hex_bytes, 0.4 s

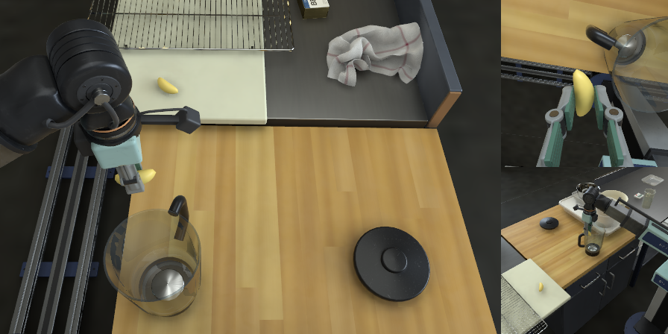R -148 551 303, 0 100 1, 22 1 -97, 22. Base. Camera 792, 4 86 50, 100 -5 0

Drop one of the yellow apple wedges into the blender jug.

83DBAC874800800800DB4800800800
